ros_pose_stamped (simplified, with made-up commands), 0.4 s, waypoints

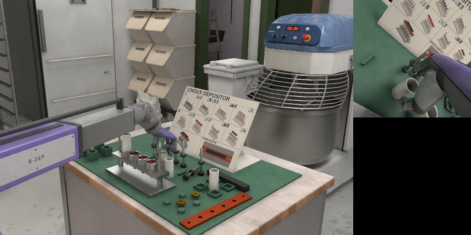R 841 246 975, 0 0 -100, 100 -1 0, 48, tips 15 16 122, 24 79 123, 6 79 123, -9 30 75, -18 32 66. Base. Camera -36 -784 1550, 65 70 -30, 74 -68 0
pose: {position: {x: 0.8415, y: 0.2465, z: 0.9755}, orientation: {x: -0.709, y: -0.705, z: 0.001, w: 0.002}}
gripper: {position: 0.0485}
thumb: {thumb_x: 0.0148, thumb_y: 0.0155, thumb_z: 0.1222}
index: {index_x: 0.0238, index_y: 0.0794, index_z: 0.1226}
middle: {middle_x: 0.0060, middle_y: 0.0786, middle_z: 0.1232}
ring: {ring_x: -0.0086, ring_y: 0.0304, ring_z: 0.0748}
little: {little_x: -0.0178, little_y: 0.0321, little_z: 0.0662}
base: {forward: 0.0000, left: 0.0000, turn_left: 0.000}

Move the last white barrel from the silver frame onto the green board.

pose: {position: {x: 0.8417, y: 0.2467, z: 1.0004}, orientation: {x: -0.709, y: -0.705, z: 0.001, w: 0.001}}
gripper: {position: 0.0486}
thumb: {thumb_x: 0.0150, thumb_y: 0.0153, thumb_z: 0.1223}
index: {index_x: 0.0238, index_y: 0.0795, index_z: 0.1226}
middle: {middle_x: 0.0059, middle_y: 0.0784, middle_z: 0.1232}
ring: {ring_x: -0.0084, ring_y: 0.0313, ring_z: 0.0777}
little: {little_x: -0.0179, little_y: 0.0327, little_z: 0.0705}
base: {forward: 0.0000, left: -0.0002, turn_left: 0.000}
